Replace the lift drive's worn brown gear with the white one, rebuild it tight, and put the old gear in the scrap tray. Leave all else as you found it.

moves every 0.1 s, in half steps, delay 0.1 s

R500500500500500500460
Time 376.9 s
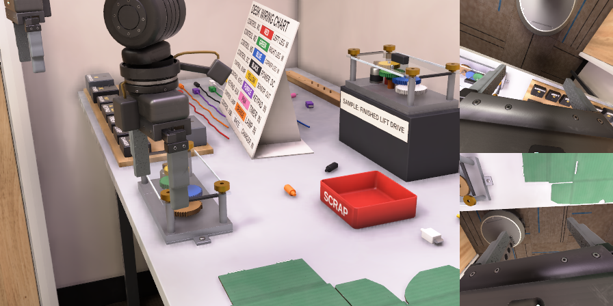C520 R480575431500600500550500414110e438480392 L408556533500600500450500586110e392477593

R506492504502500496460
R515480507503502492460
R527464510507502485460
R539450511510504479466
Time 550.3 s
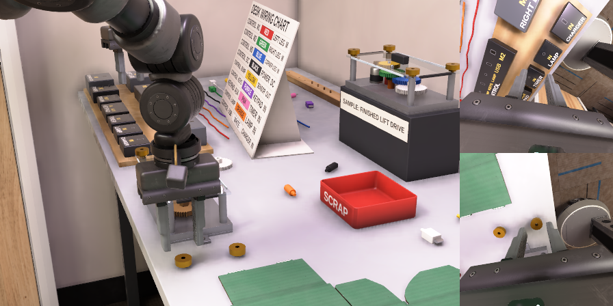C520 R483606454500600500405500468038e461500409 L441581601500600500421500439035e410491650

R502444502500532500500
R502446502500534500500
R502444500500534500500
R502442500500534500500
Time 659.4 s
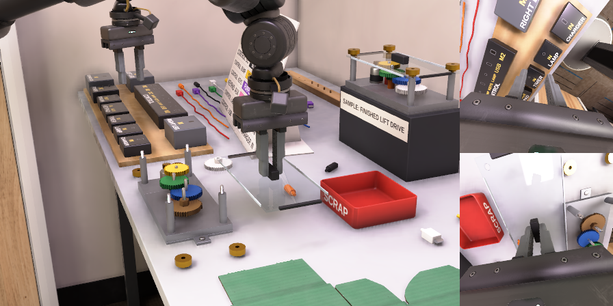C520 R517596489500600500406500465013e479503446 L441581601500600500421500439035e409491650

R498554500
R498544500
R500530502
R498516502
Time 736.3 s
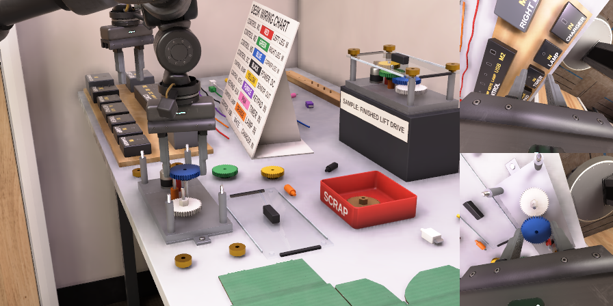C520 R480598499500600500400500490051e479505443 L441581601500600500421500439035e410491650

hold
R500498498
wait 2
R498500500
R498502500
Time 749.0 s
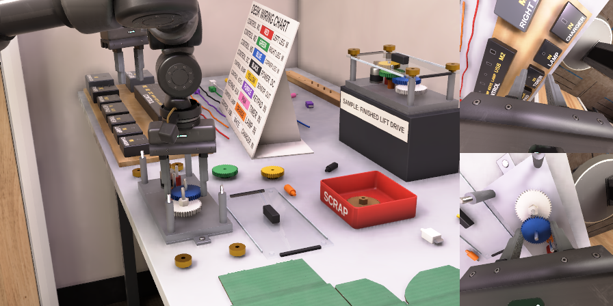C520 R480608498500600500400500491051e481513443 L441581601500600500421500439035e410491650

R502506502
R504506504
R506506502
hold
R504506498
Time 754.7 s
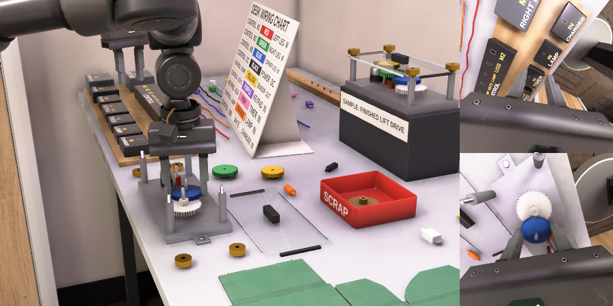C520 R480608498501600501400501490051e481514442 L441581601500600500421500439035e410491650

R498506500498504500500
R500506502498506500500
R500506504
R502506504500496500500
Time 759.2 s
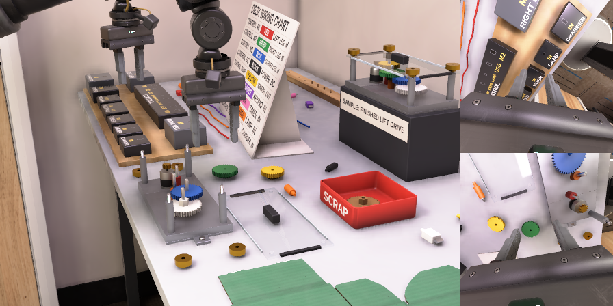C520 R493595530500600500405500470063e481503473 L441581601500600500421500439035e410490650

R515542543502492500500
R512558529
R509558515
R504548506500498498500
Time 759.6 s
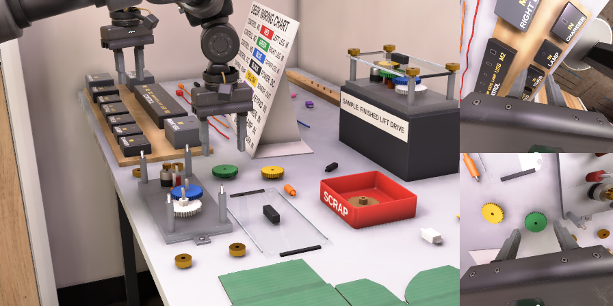C520 R496604538500600500406500466063e481509484 L441581601500600500421500439035e410490650

R502528500
R500512500
hold
hold
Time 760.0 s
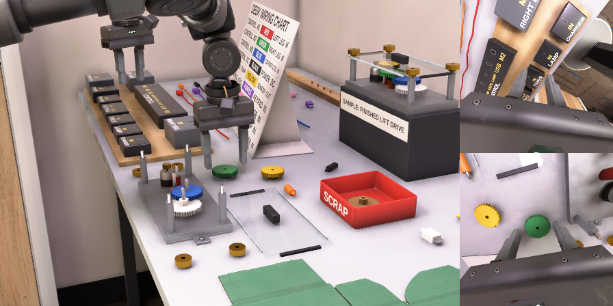C520 R496610539500600500406500465063e482514485 L441581601500600500421500439035e410490650

R500500500500500500503
R498502500
R494506502
R494514502500500500495
R498518502
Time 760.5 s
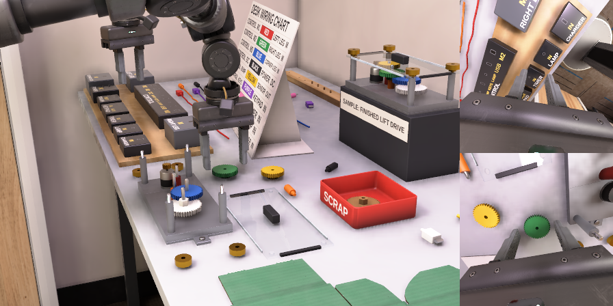C520 R496611539500600500406500465066e482515486 L441581601500600500421500439035e410491650

R500518500
R500512500
hold
R500502500
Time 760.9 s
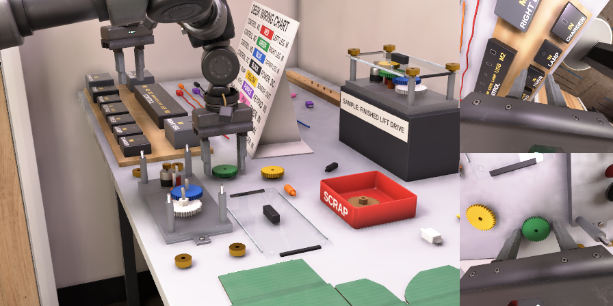C520 R496614539500600500406500465061e482516486 L441581601500600500421500439035e410491650

R500500500500500500495
hold
hold
R500500498500500500495
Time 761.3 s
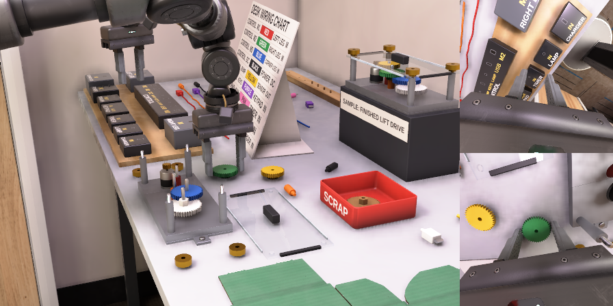C520 R496614539500600500406500465056e482517486 L441581601500600500421500439035e410491650

hold
R500500500500500500495
hold
R498500500500500500495
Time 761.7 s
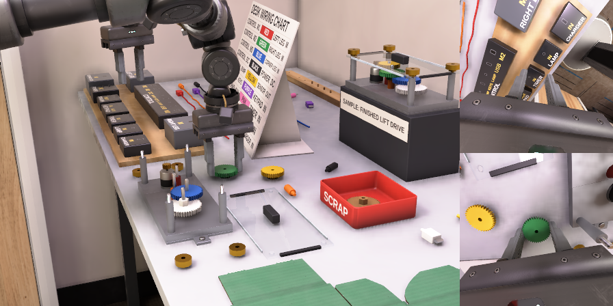C520 R496614539500600500406500465047e482517486 L441581601500600500421500439035e410491650

hold
hold
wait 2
R500486500
R500468500
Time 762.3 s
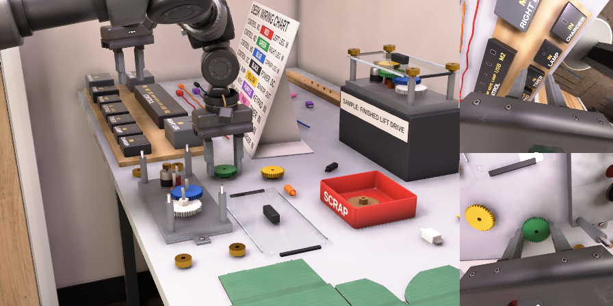C520 R496613539500600500406500465047e482516486 L441581601500600500421500439035e410491650

R498448498
R496438494
R491430489500498500500
R487434485500496500500
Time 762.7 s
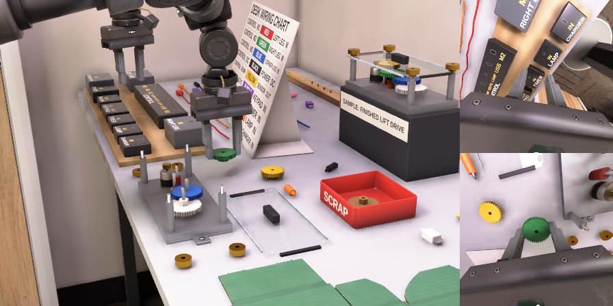C520 R495603538501600500406501465047e481510484 L441581601500600500421500439035e410491650

R484440477500494500500
R480450470500494502500
R472468456500492502500
R468484444500490500500
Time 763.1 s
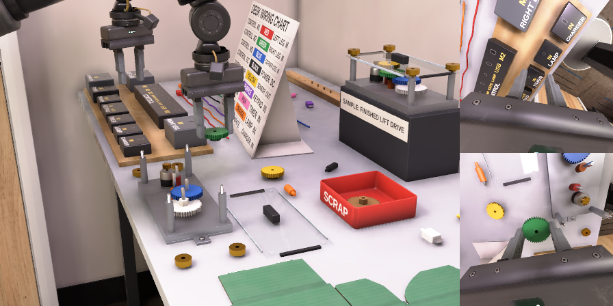C520 R491591532501600500408501461047e480500475 L441581601500600500421500439035e410491650

R465494439500488500500
R463496439498488500500
R461498441498488502500
R461498443500488502500
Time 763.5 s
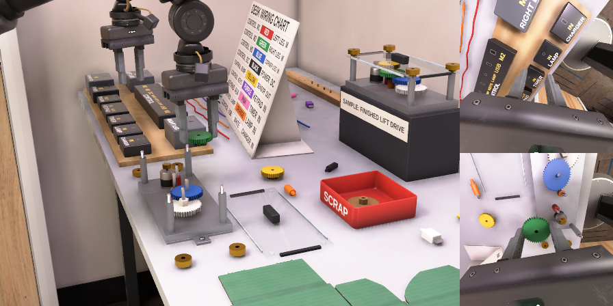C520 R484590521501600500411501454047e480499465 L441581601500600500421500439035e410491650

R461498441500490502500
R463500443500490500500
R470506452
R479512468
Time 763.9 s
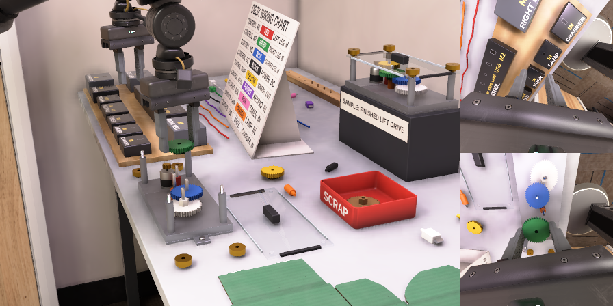C520 R476590509501600501415501447047e479498453 L441581601500600500421500439035e410491650

R489510483
hold
hold
R500500500
hold
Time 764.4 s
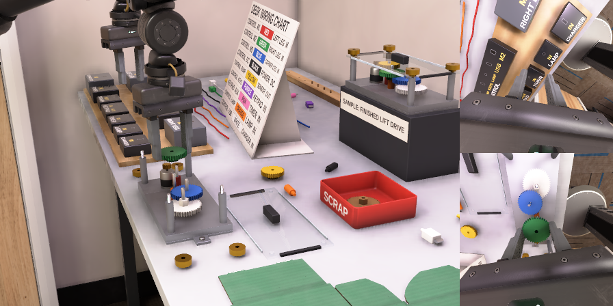C520 R474592506500600500415501447047e479500449 L441581601500600500421500439035e410491650

R500502500
R500504500
R500508500
R500514500
R500516500
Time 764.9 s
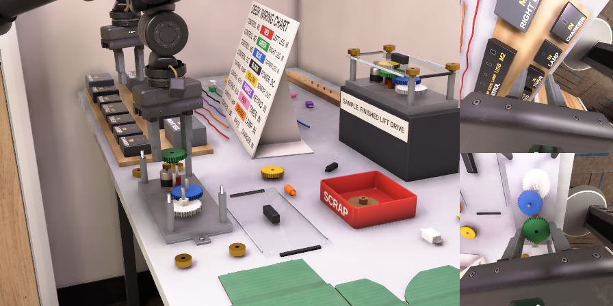C520 R474593506500600500415501447047e479500450 L441581601500600500421500439035e410491650

R500516500
R500514500
R500512500
hold
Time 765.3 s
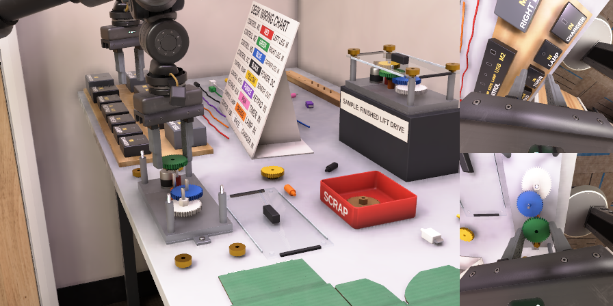C520 R475596506500600500415501447047e480503450 L441581601500600500421500439035e410491650

hold
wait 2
R498500498500500500492
R498502496
hold
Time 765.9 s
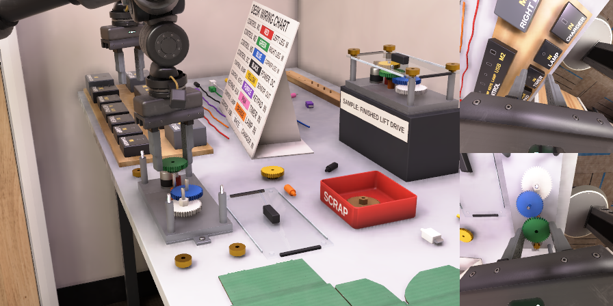C520 R474597506501600500415501447047e480503450 L441581601500600500421500439035e410491650

R500502498
R500502500
R498504500
R498504500
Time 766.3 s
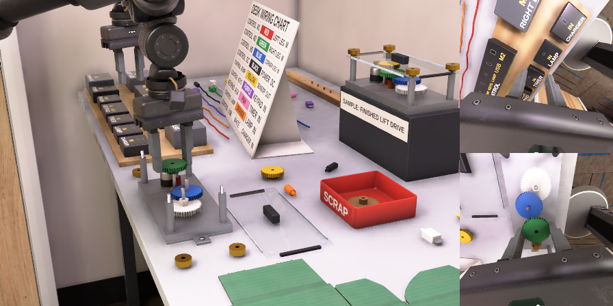C520 R474597505501600500415501447047e480504450 L441581601500600500421500439035e410491650

R498506498
R498506498
R498508498
R500512500
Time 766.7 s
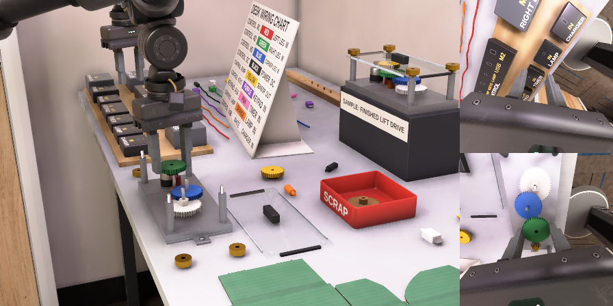C520 R474598505501600501415501447047e480504450 L441581601500600500421500439035e410490650

R502500500
hold
hold
hold
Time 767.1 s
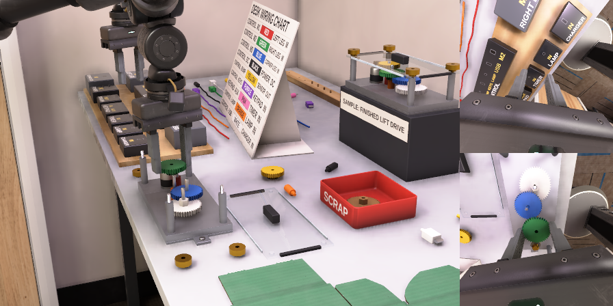C520 R474598505501600500415501447047e480504450 L441581601500600500421500439035e410491650

hold
hold
hold
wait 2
R500500500
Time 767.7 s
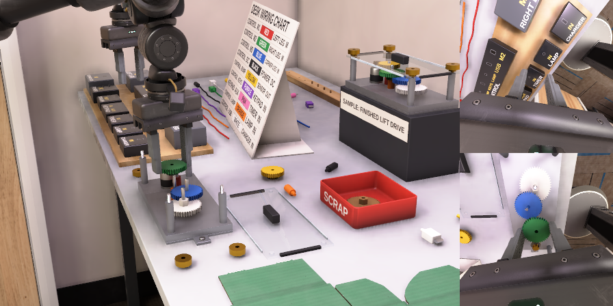C520 R474598505501600500415501447047e480504450 L441581601500600500421500439035e410491650

R502500500
hold
hold
R500502500
R500506500
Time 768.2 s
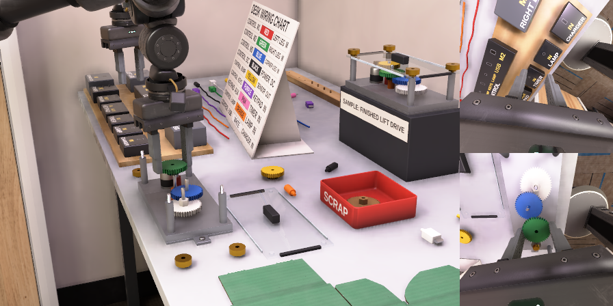C520 R474598505500600500415501447047e480504450 L441581601500600500421500439035e410491650

R500508500
R500512500
R500516500
R500500498
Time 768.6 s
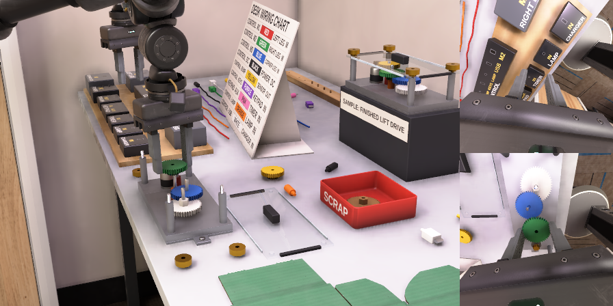C520 R474598506501600501415501447047e481505450 L441581601500600500421500439035e410490650

hold
hold
hold
hold
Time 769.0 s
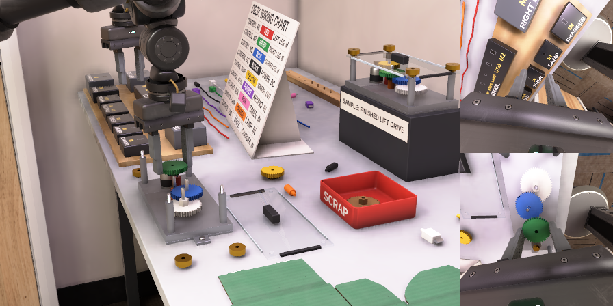C520 R475598505500600500415501447047e481505450 L441581601500600500421500439035e410491650

hold
hold
hold
hold
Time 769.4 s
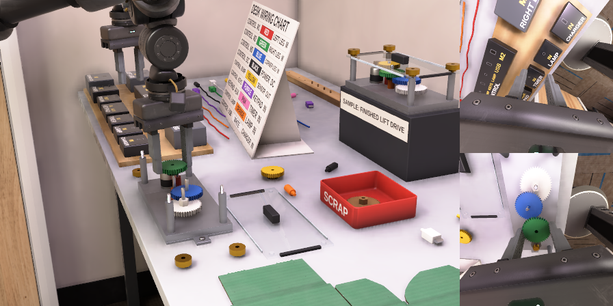C520 R474598505501600500415501447047e481505450 L441581601500600500421500439035e410490650

R500498500
R500496502
hold
hold
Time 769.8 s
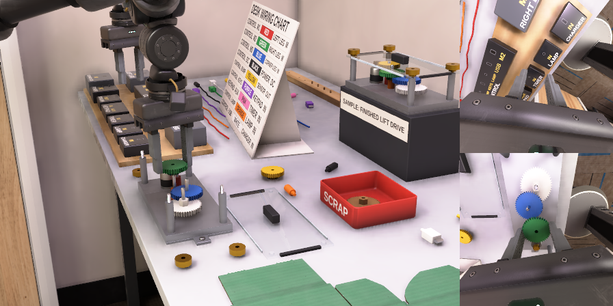C520 R474598506501600500415501447047e480504450 L441581601500600500421500439035e410491650

R500502500
R500504500
R500506500
R500506500
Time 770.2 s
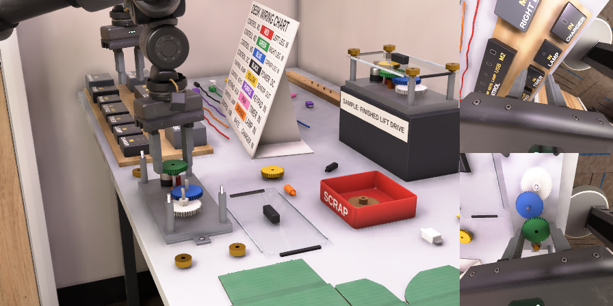C520 R475598506500600500415501447047e481505450 L441581601500600500421500439035e410491650

R500508500
R500508500
R500508498
R500508498
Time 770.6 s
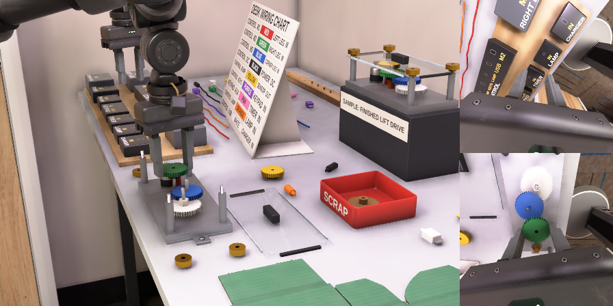C520 R475600506501600500415501447047e481506450 L441581601500600500421500439035e410491650

R500506500
R500506500
R500506500
R500508500
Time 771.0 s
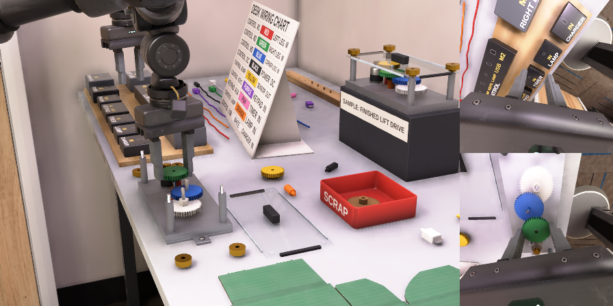C520 R475601506500600500415501447047e481507450 L441581601500600500421500439035e410491650

R500508500
R498506500
R498506500
R500506500
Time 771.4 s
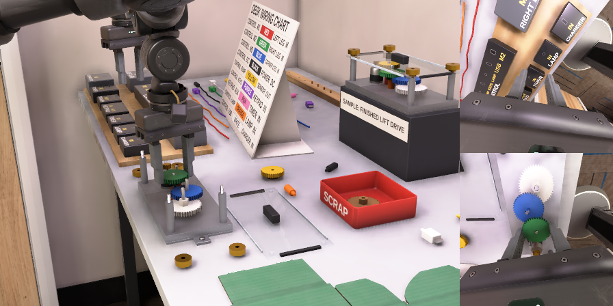C520 R475603506501600500415501447047e482508451 L441581601500600500421500439035e410491650

R500506500
R500508500
R500508500
R500508500
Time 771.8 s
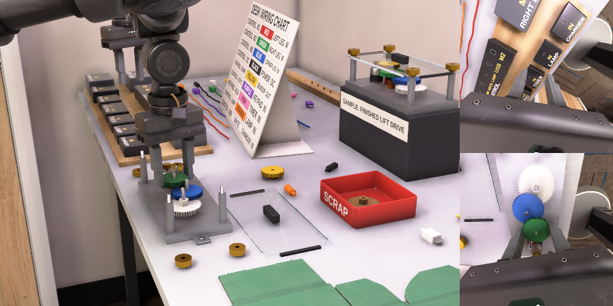C520 R475604505500600500415501447047e482509451 L441581601500600500421500439035e410491650

R500506500
R500506500
R500506500
R500508500
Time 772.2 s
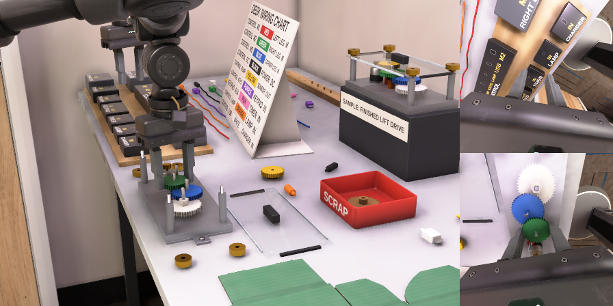C520 R475605505501600500415501447047e482510451 L441581601500600500421500439035e410490650

hold
R502500500
R500500500
hold
hold
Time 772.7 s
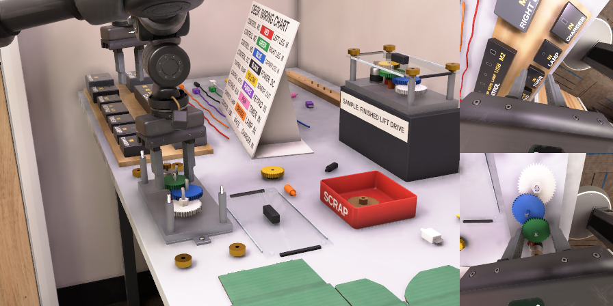C520 R475605506500600500415501447047e482510451 L441581601500600500421500439035e410491650

hold
hold
R500500500500500500515
R500500500500500500511
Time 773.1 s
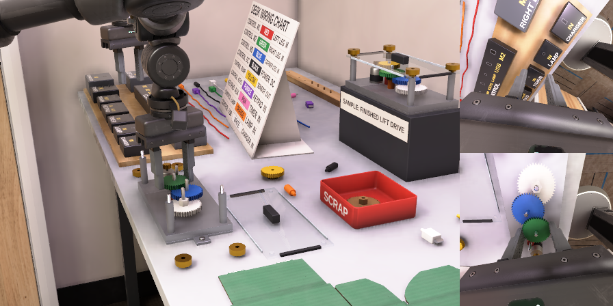C520 R475605506501600500415501447047e482510451 L441581601500600500421500439035e410491650

hold
hold
hold
R500488500
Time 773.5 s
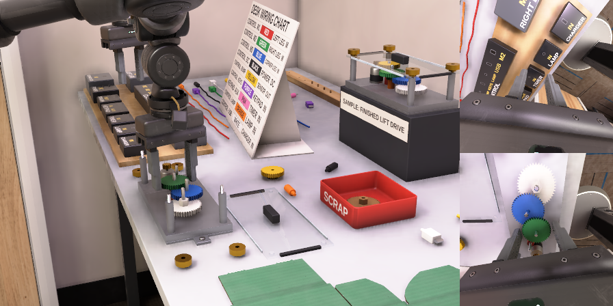C520 R475605506501600500415501447058e482510451 L441581601500600500421500439035e410491650

R500474500
R506454504500496500500
R515444509500494500503
R530452520500490500500
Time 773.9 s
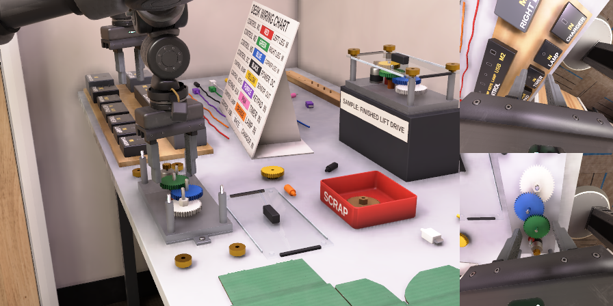C520 R475600506501600500416501446058e481507450 L441581601500600500421500439035e410491650

R542470529498488500500
R553488538498488500495
R557498542500490500500
R558504544500490500500
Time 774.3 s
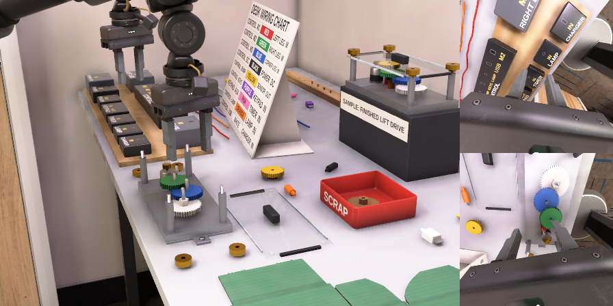C520 R483593511500600500420500440061e481502454 L441581601500600500421500439035e410491650

R558504544500490500500
R557502542500488500500
R559502541502488498500e500498552
R561502541502490498500
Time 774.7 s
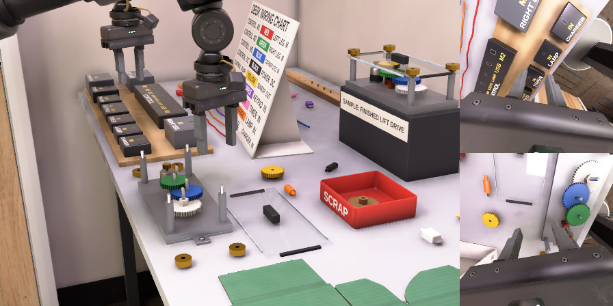C520 R495594520500600500425499434056e482504464 L441581601500600500421500439035e410490650

R561502539500490498500
R561504539500490498500
R559508541500490498500
R553518538500490500500
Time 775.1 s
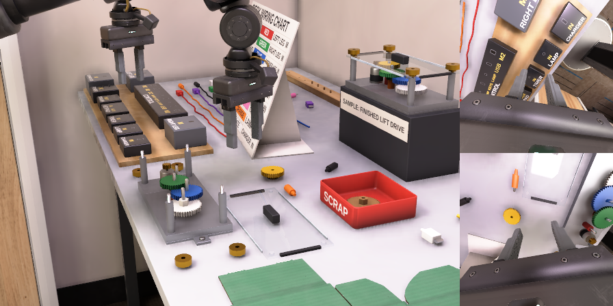C520 R509595529500600500431500428056e481505480 L441581601500600500421500439035e410490650

R547530532500490500500
R536546525500492498500
R525556518
R513554509500498498500
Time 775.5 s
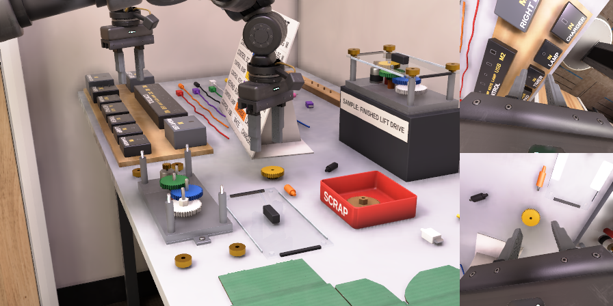C520 R518600535500600500435500424056e480511490 L441581601500600500421500439035e410490650

R504542504
R500524500
hold
hold
